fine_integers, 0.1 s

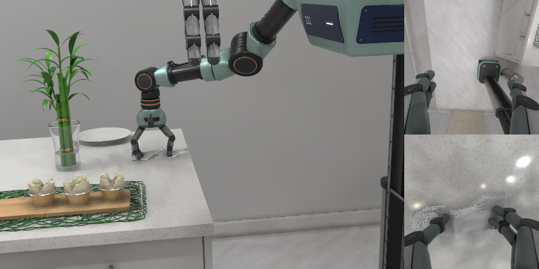R 461 -584 926, 1 -1 -100, 100 0 1, 73, tips 0 -49 145, 12 45 146, -12 38 146. L 408 364 1343, 0 0 -100, 0 -100 0, 126, tips 0 75 145, 12 -74 147, -12 -74 147. Camera 485 1097 1415, -10 -96 -25, -99 12 -4
46104,-58378,92578,22139,22126,-64,7342,0,-4917,14527,1152,4499,14568,-1151,3772,14571,40847,36414,134321,31399,1,6,12610,0,7515,14544,1152,-7409,14653,-1151,-7409,14653

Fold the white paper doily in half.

47420,-58323,91643,22192,22160,-151,8215,0,-5091,14532,1151,5075,14678,-1151,5232,14686,41069,36215,134318,31419,4,-15,12610,0,7516,14543,1152,-7410,14652,-1151,-7410,14652
